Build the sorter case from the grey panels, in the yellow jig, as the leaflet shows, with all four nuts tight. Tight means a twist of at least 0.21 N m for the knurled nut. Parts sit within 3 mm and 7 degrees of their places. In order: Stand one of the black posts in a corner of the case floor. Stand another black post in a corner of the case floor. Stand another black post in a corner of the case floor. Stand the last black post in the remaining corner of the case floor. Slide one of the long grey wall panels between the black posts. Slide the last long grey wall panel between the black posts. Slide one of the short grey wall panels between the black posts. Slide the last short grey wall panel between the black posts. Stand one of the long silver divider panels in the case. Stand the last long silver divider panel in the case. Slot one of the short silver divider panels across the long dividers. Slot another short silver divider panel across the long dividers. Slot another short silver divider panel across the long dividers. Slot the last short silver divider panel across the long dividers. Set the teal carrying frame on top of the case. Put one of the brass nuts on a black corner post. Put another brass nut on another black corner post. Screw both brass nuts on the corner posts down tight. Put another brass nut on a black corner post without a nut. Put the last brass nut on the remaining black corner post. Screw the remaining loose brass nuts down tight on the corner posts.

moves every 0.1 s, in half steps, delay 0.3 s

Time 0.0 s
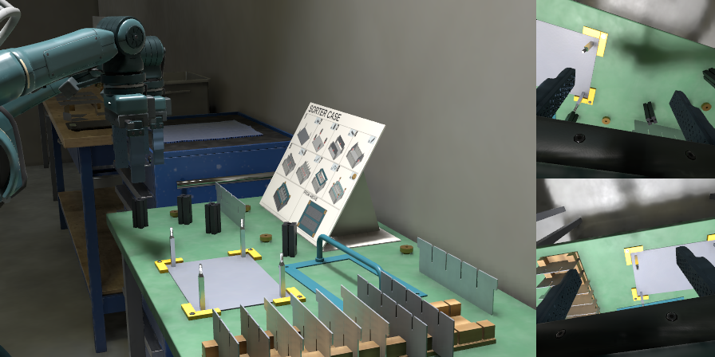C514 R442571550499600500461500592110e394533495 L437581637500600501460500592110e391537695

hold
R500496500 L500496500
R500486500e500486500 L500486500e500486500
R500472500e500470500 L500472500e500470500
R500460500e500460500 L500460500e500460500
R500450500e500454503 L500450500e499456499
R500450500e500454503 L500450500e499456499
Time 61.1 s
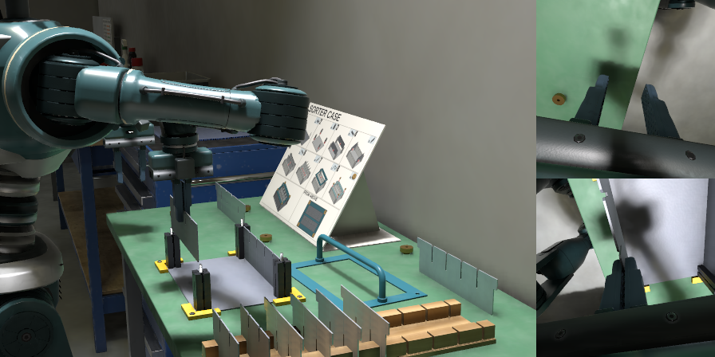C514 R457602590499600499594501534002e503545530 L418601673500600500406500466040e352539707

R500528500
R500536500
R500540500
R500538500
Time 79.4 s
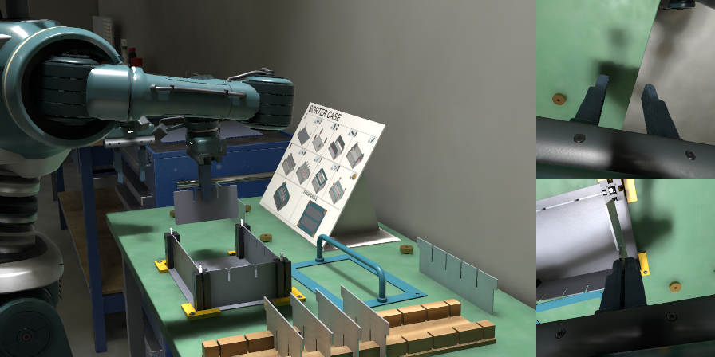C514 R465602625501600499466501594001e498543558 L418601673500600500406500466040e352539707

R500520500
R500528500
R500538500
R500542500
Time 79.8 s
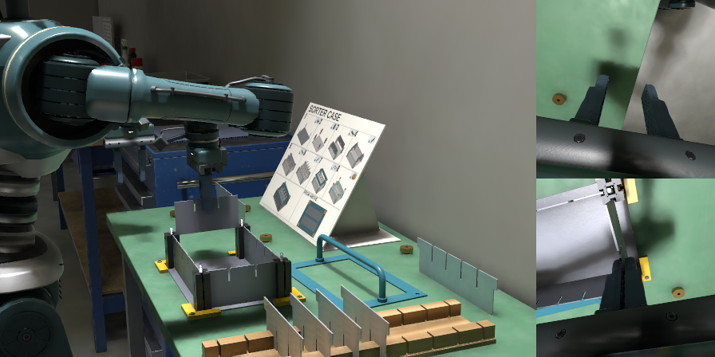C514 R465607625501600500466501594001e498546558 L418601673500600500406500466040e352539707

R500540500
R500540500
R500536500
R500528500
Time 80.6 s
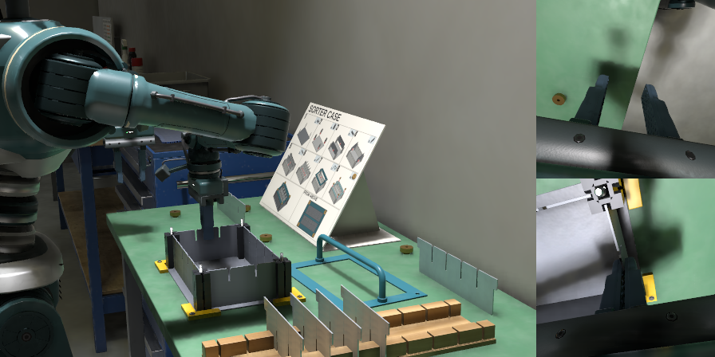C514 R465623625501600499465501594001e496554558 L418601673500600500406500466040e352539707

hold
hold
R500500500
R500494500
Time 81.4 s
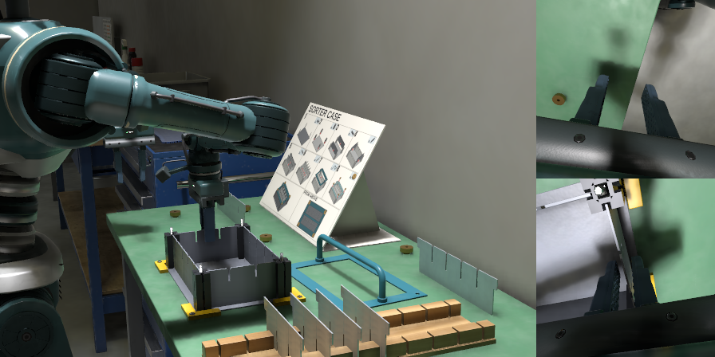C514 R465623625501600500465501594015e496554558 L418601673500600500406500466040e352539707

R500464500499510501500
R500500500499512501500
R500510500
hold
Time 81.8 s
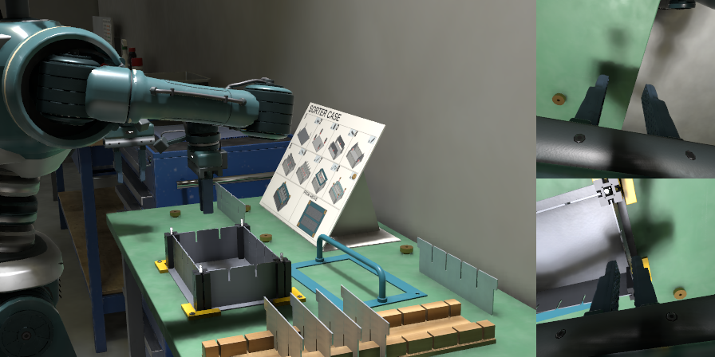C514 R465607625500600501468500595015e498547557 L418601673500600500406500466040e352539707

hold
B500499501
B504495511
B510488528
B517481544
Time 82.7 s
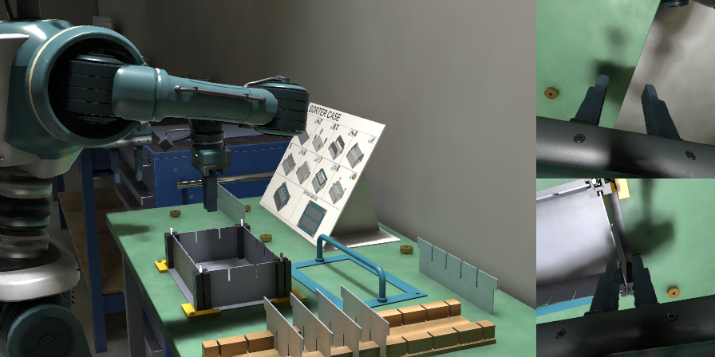C514 R467608630500600500463500593015e505547564 L416601673500600500409500458040e348539702

hold
hold
hold
hold
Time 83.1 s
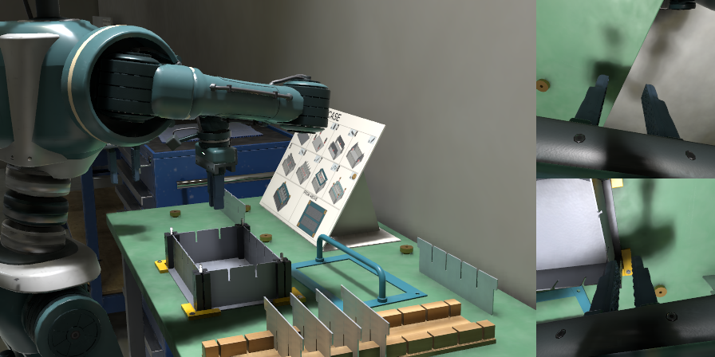C514 R469608633500600500456500590015e514547573 L415601672500600500413500450040e343539694

hold
hold
R520500490500508500517
R547502477500520500500
R567502467500528500500
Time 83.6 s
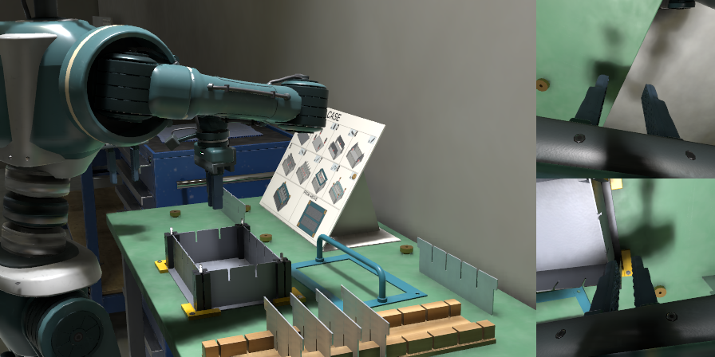C514 R469608633500600500456500590015e513547573 L414601672500600500413500450040e343539694

R579502459500534500500
R583502458500536500500
R586502458500536500500
R586504458500536500500
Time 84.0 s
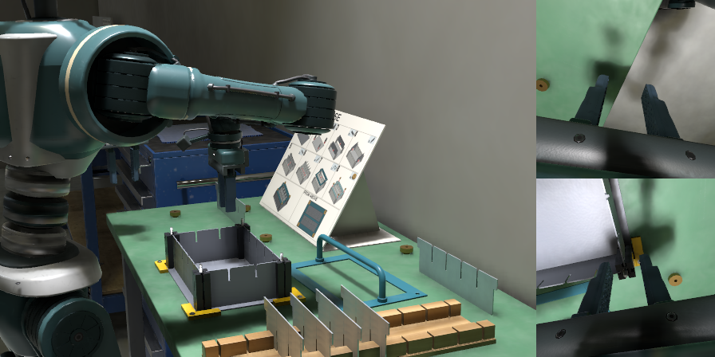C514 R475608630500600500465500594032e517547565 L414601672500600500413500450040e343539694

R586504458500536500500
R583502458499534499500
R584502456499536499500
R586502458500536500500
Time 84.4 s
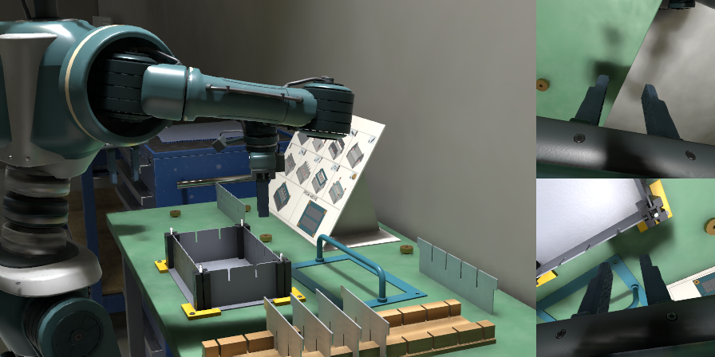C514 R496609620500600500495500600032e522546549 L414601672500600500413500450040e343539694

R584504459500536500500
R586504458500536500500
R584504456500536500500
R583502458499536499500
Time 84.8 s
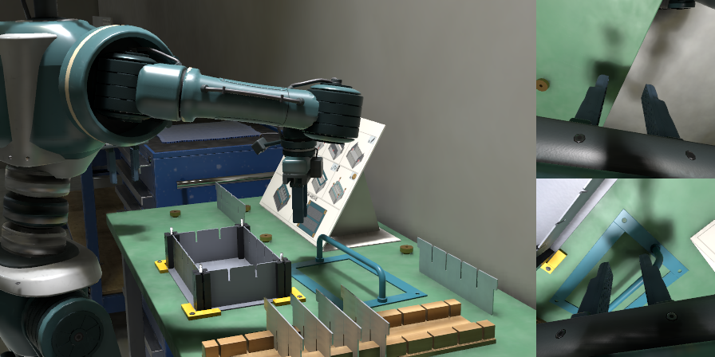C514 R514609611500600500522500598032e524545536 L414601672500600500413500450040e343539694

R586504458499536499500
R584504459500536500500
R584504459500536500500
R584504459499536499500
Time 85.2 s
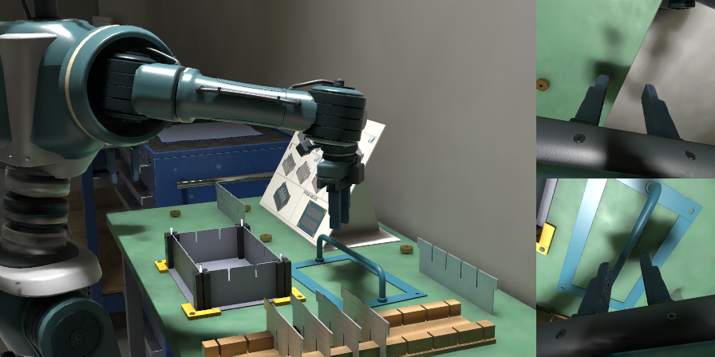C514 R533610601500600500548501588032e523544527 L414601672500600500413500450040e343539694

R584504459499536499500
R584504459500536500500
R584506459501534499500
R583506461500534497500
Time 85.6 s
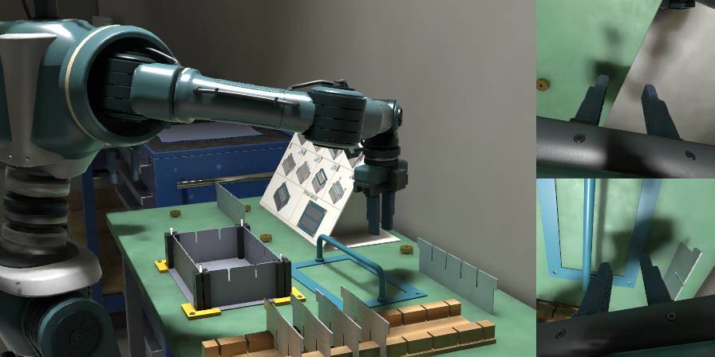C514 R552611592499600499570501571032e523544524 L414601672500600500413500450040e343539694

R581504462499534499500
R565502471500528500500
R545502478501520499500
R525502489500510497500
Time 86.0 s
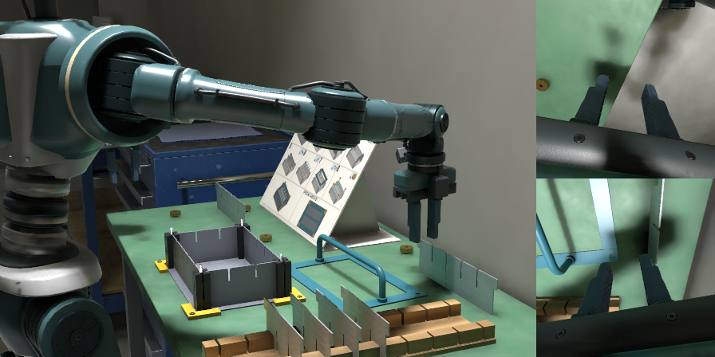C514 R570613583499600499586501550032e523545526 L414601672500600500413500450040e343539694

hold
hold
hold
R500522500
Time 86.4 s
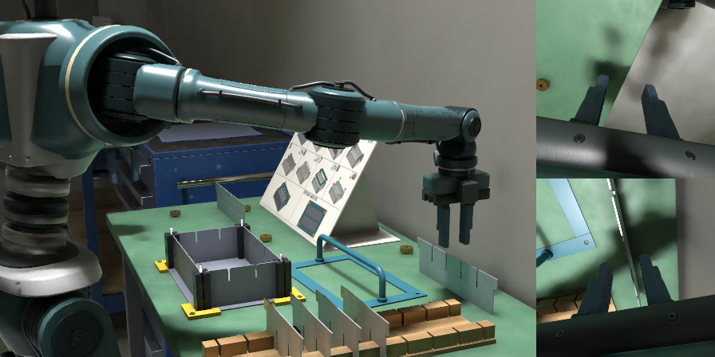C514 R581613578499600500593501536032e523545531 L414601672500600500413500450040e343539694

R501546501500500500483
R501556501
R500548500
R500528500
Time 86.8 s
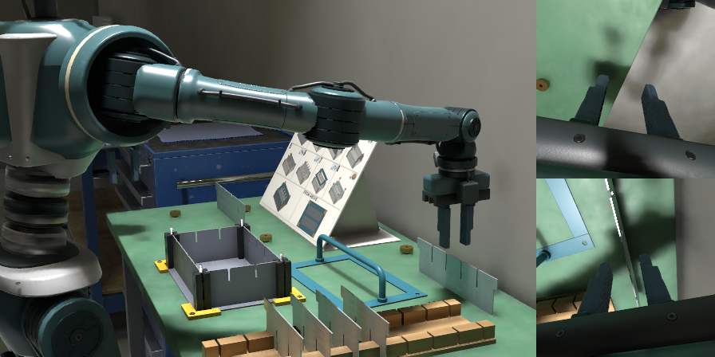C514 R581613578500600499593500536032e523546532 L414601672500600500413500450040e343539694

hold
R499500501
R499500501500500500485
hold
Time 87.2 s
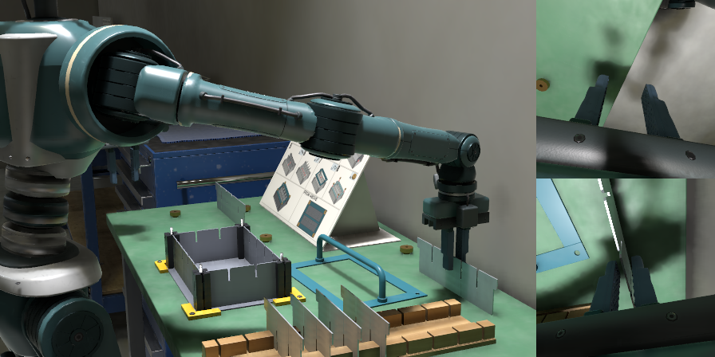C514 R581624578500600499593501536015e522551535 L414601672500600500413500450040e343539694

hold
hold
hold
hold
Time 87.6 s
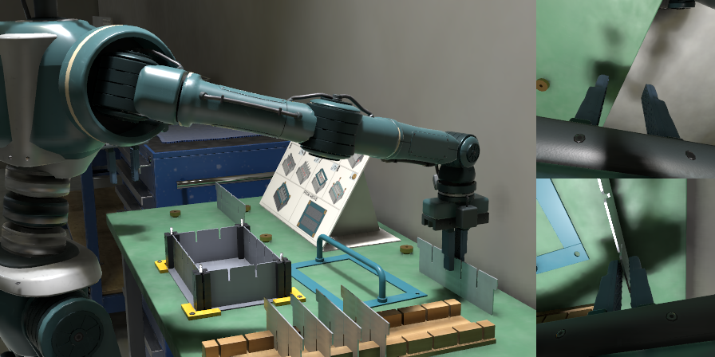C514 R581625579500600499593500536006e522551535 L414601672500600500413500450040e343539694

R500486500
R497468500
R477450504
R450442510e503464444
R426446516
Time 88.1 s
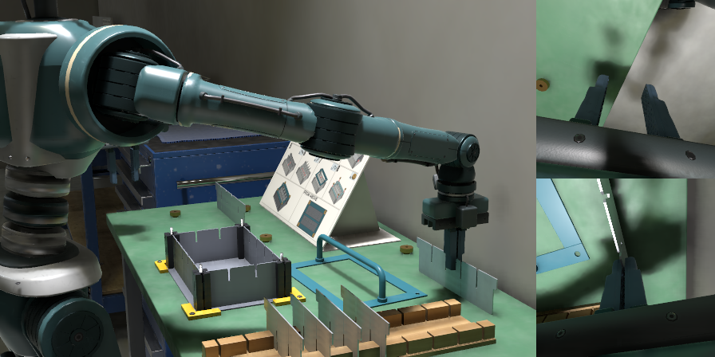C514 R581624579500600499593501536002e523550535 L414601672500600500413500450040e343539694

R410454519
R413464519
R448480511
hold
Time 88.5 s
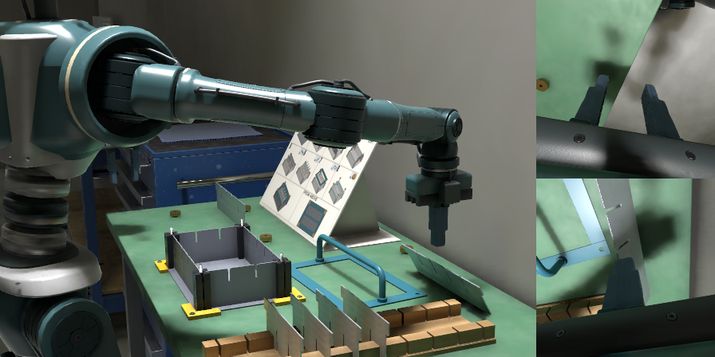C514 R574614580501600499593500536000e523544524 L414602672500600500413500450040e343539694

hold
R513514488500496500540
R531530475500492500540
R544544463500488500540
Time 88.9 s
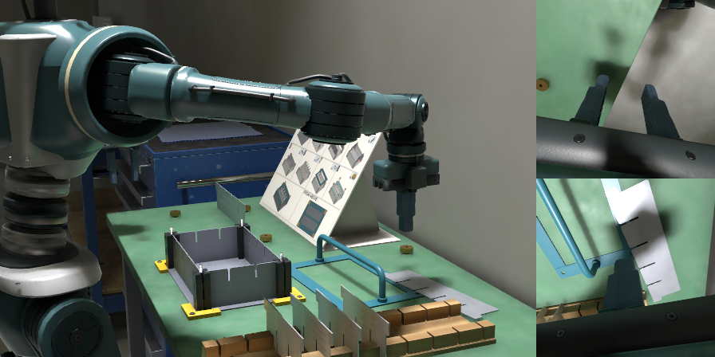C514 R560607583500600499593500536000e522542519 L414601672500600500413500450040e343539694

R552552459500486500540
R555554456500484500540
R552552459501484501540
R543544464500488500540
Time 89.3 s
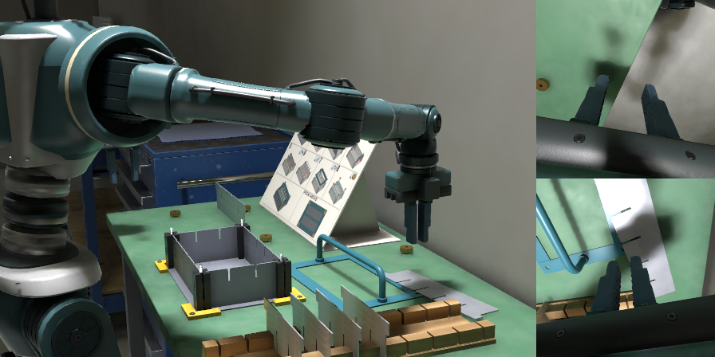C514 R565613578500600499591500541018e522544519 L414601672500600500413500450040e343539694

R531532475500492500540
R518516487500496500536
hold
hold
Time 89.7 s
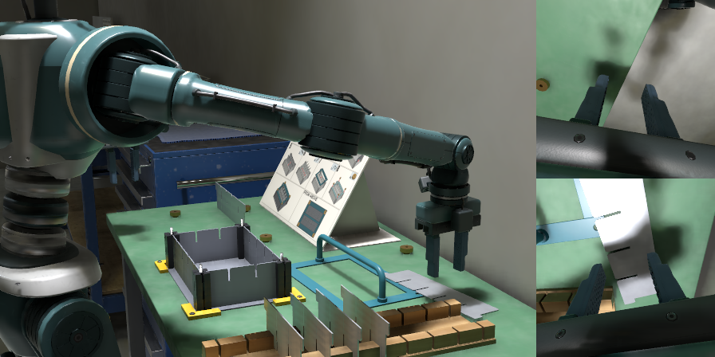C514 R576625570499600500586501551054e522549522 L414601672500600500413500450040e343539694

hold
R501516499500500497500
R501532499
R499534499
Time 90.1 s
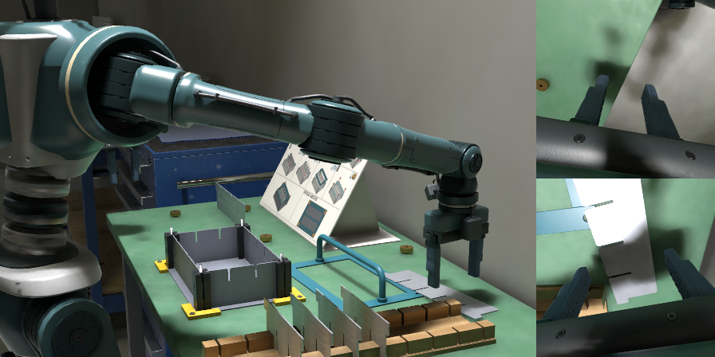C514 R578627568499600500585501552090e522550524 L414601672500600500413500450040e343539694

R500528500500500500492
R500524500
R499522501
R500514500
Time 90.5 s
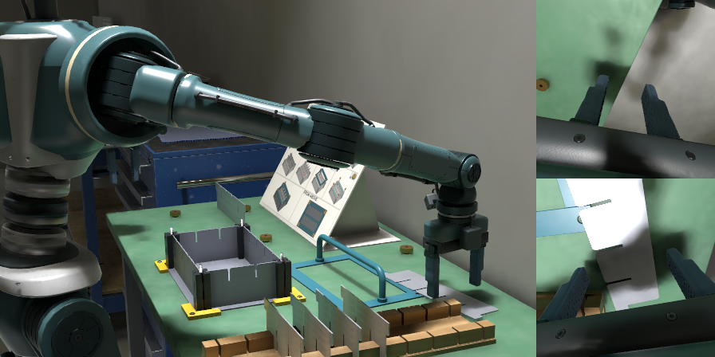C514 R579631568500600500585500552090e522552525 L414601672500600500413500450040e343539694

hold
R500504500
R500504500500500500460
R500504500500500500460
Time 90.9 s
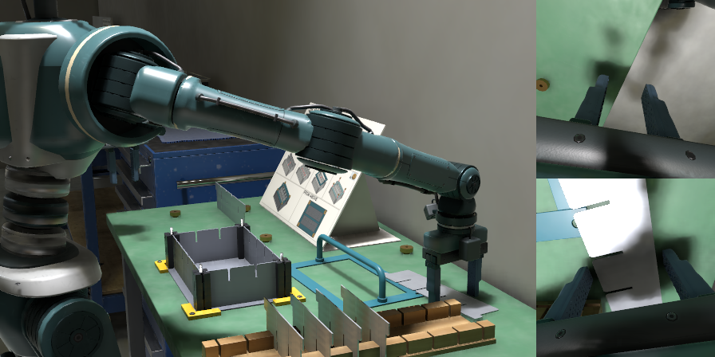C514 R578636568500600500585500552082e521554527 L414601672500600500413500450040e343539694

R501504501501498499460
R500504500501498499460
R500504500500500500490
R500504500500500500490
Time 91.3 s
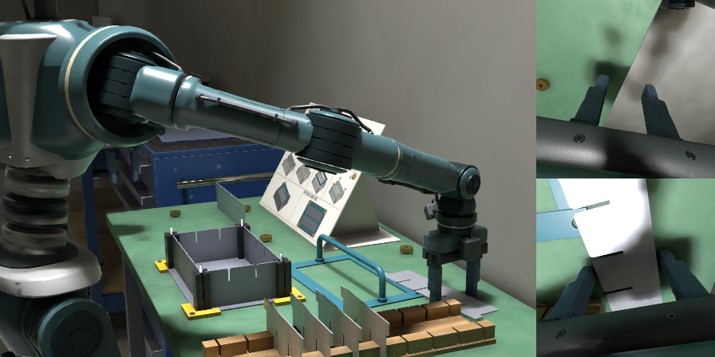C514 R578636568499600499585501552071e521554527 L414601672500600500413500450040e343539694

R500504500501500499490
hold
hold
hold
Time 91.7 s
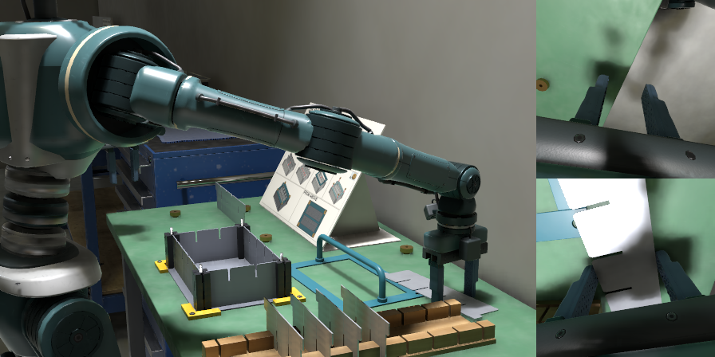C514 R578636568499600499585501553068e521554527 L414601672500600500413500450040e343539694

hold
R501474499 L507494496497492497492
R499446501501502501500 L517488492493484495500
R478426514505510503500 L525482489490476495500
R453426529508520506500 L529478487489470494500
R436436539509526510500 L532476488488468492500
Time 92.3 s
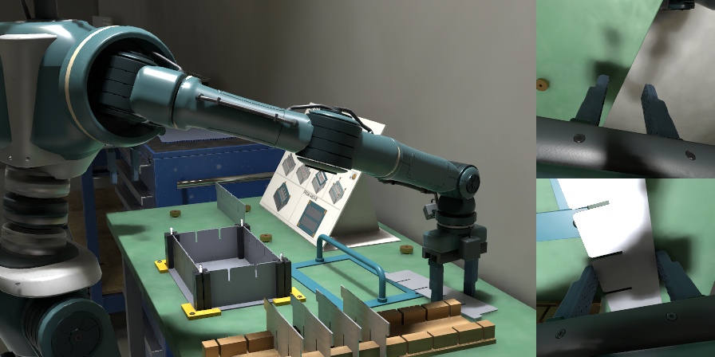C514 R578636568499600499585501553068e521553526 L414601672500600500414500450039e343539694

R424448547513530515500 L530478486486468494500
R418456552512534516500 L533476486486466494500
R417460551512534516500 L532476488486466494500
R415462552512532516500 L532476488485468495500
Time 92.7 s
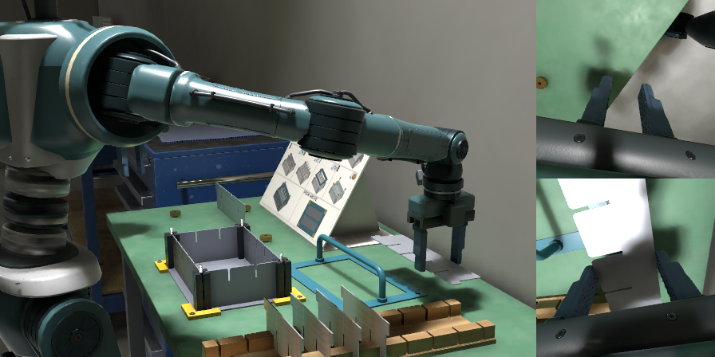C514 R570620573496600504591502541068e521547517 L421596669506599492427499432032e346539695

R412462552512532519500e498488486 L532478488483470496500
R412464552510532520500 L532478488483470496500
R408466553510532520500 L532476488483468496500
R406468554507530520500 L530478489482468498500
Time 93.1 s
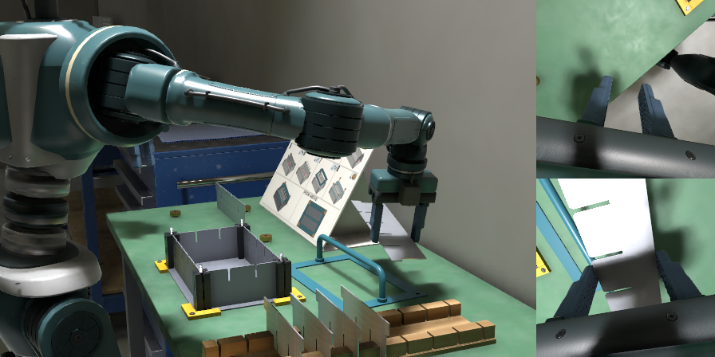C514 R552611584488598515598510518068e520545512 L428591666513598483446493416032e349539697

R405470553506530522500 L532478490482470498500
R405472556506530522500 L532480488482470500500
R402474556506532522500 L532478488482470500500
R402474556504530523500 L532478488480470499500
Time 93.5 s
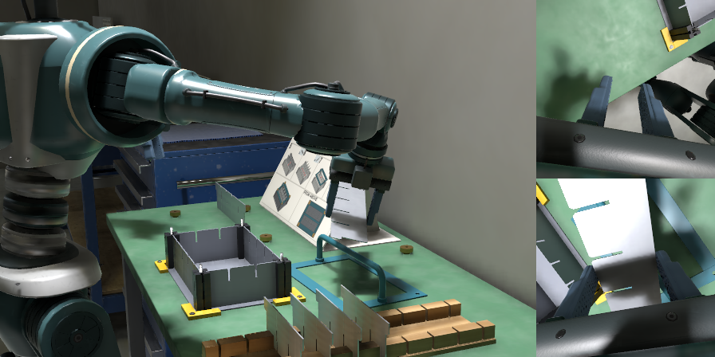C514 R532604595479594525597523495068e520544510 L435586664520595475467482407032e352539697

R404476554504530523500e506502524 L533480489479470500500e512494505
R402476556503530524500e507504529 L533482489480472502500
R401476554503528524500e507510534 L530480489480472502500
R401476554503526524500e506512543 L530480489479472503500
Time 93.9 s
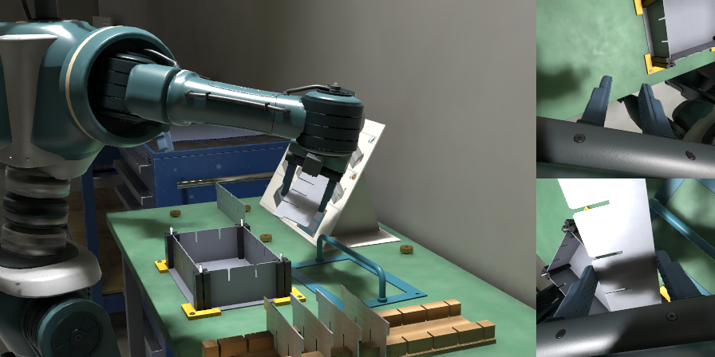C514 R511598607471590534588539474068e521545514 L442582661527590467489469406032e355539698

R401478554501526526500e507508547 L530480489479474503500
R401478554501526528500 L530480489477474504500
R405476553501526526500 L529482490477472504500
R423480543500520521500 L530482489477474504500
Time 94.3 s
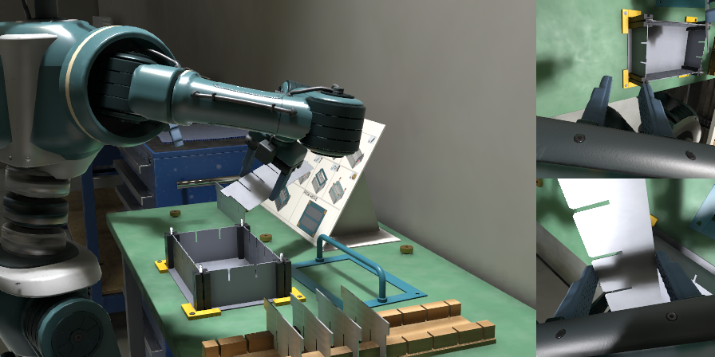C514 R489593619464583542572554456068e522547522 L449577659533585459510454412032e358538699

R446486530501514516500 L530484486476474506500
R471492515 L534486481474474507500
R491496505503502503500 L534492478477478507500
L528496480483482505500
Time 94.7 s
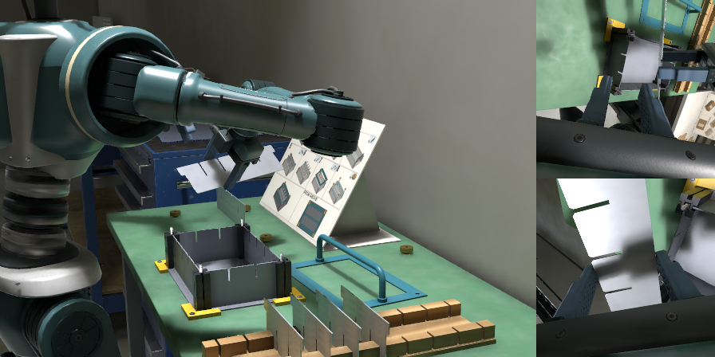C514 R471589629458577549554564446068e523549534 L455574657539580454526442423032e362539700

R501500499500500500500 L521498484487488504500
R501498499 L509500492493494501500
L503500497497498500500
L500500500
